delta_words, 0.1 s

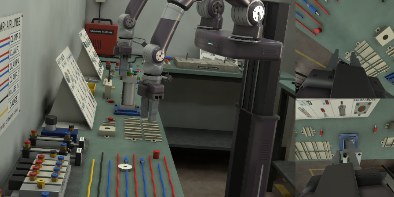R -79 359 2018, 0 100 0, -21 0 98, 27. L 41 432 1596, 0 100 0, -57 0 82, 39. Base. Camera 543, 2 22 97, 100 -9 0

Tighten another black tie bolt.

R right 2 down 1 near 4 ccw 29 close 1 L right 0 B500500500
